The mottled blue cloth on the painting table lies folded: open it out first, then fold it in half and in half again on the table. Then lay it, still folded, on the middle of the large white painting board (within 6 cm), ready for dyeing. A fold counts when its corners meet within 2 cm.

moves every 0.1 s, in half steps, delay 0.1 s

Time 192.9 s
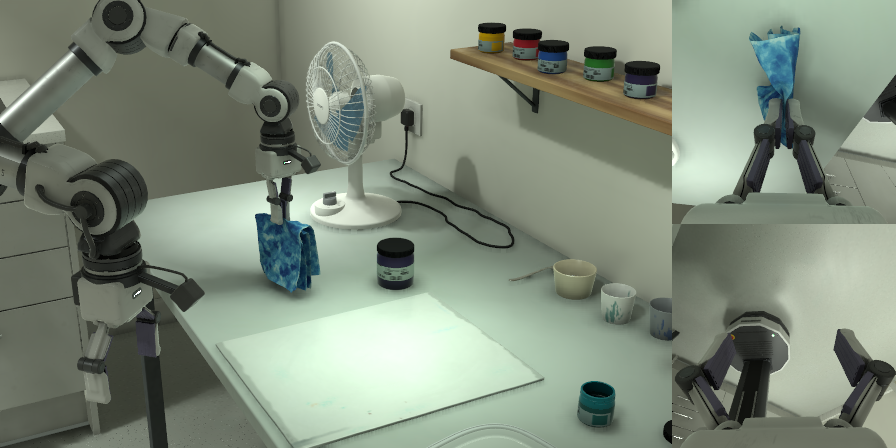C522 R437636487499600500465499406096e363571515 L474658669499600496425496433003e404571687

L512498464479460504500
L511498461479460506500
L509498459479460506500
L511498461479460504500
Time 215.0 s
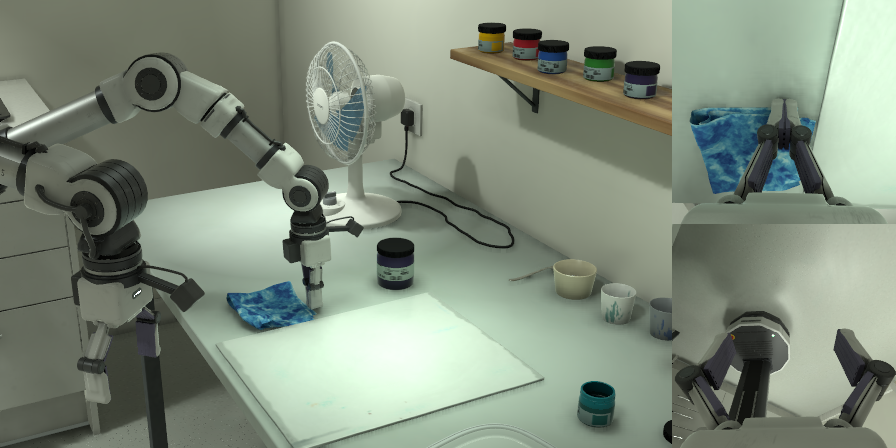C522 R437636487499600500465499406096e363571515 L489691643505600502543500410000e423590655

hold
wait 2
L496500499
hold
L498502500
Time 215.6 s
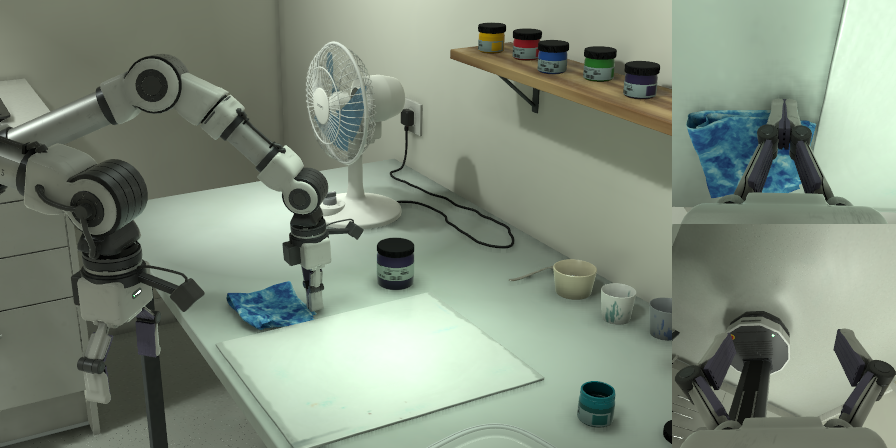C522 R437636487499600500465499406096e363571515 L489692643505600502543500410000e423591655

L498502500
L498504500
hold
L499504496
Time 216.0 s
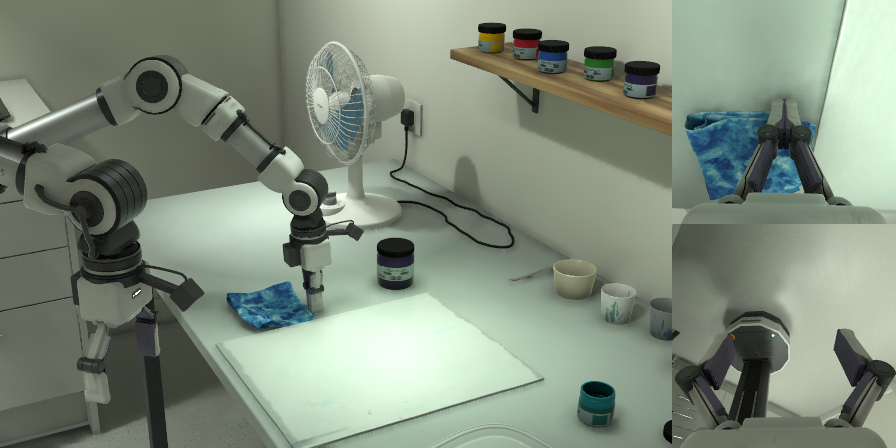C522 R437636487500600500465499406096e363571515 L489692643505600502543500410000e423591655

L502504490
L502502488
L502502488
L500504488
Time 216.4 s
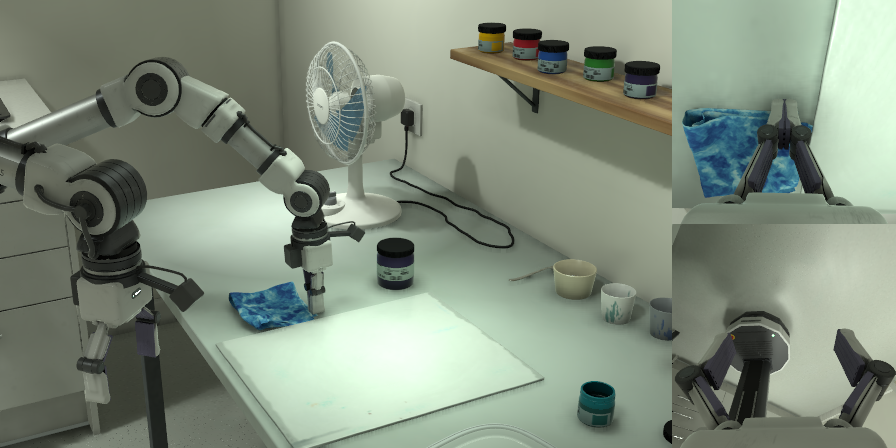C522 R437636487499600500465499406096e363571515 L490692642505600503543500410000e423592654

L500504488
L499502492
hold
hold
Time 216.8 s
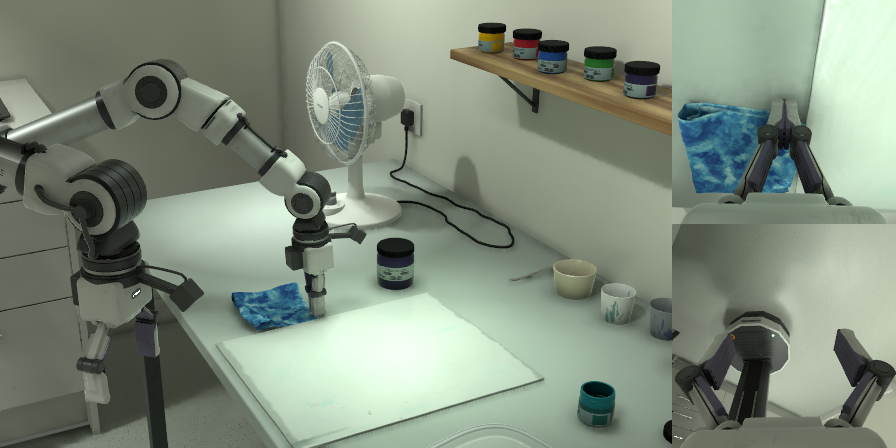C522 R437636487500600500465499406096e363571515 L490692640505600503543500410000e424592652

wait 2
L498492500
L498480500
L498472500500494500500
L496474501500486500510
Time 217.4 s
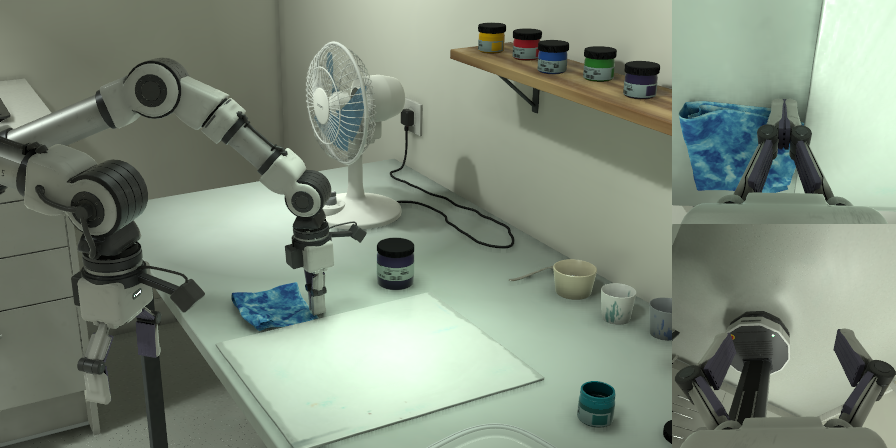C522 R437636487499600500465499406096e363571515 L490691639505600502543500410000e423591652

L491480503498468500507
L491486505498450500509
L489490504498444500500
L489492504498442502513
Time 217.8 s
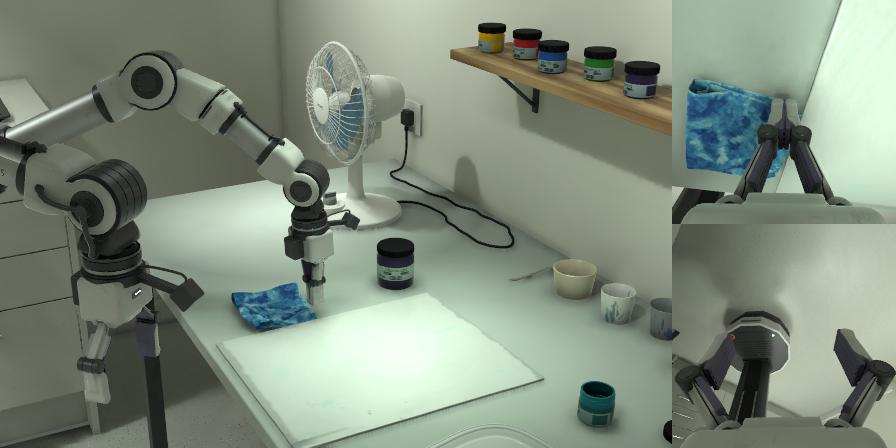C522 R437636487499600500465499406096e363571515 L489687640504600502562499422000e422588653

L489490502498442502500
L489490502498442500516
L487492504498442500500
L489492504498442502504
